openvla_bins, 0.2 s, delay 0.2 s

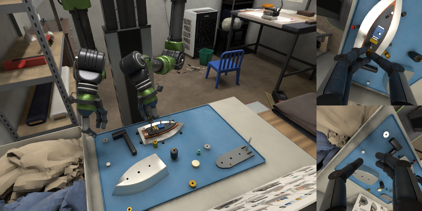R -216 84 678, 5 81 59, 27 -58 77, 28, tips 0 -23 146, 12 22 147, -12 22 147. L -39 53 801, 2 76 64, 68 46 -57, 0, tips 0 10 144, 12 -12 147, -12 -2 144. Base. Camera 1419, -4 -81 -59

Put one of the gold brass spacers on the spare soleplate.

128 128 128 128 128 128 54 128 128 128 128 128 128 128 128 128 130 129 128 130 127 129 0 128 128 128 128 128 128 128 128 128 128 128 128
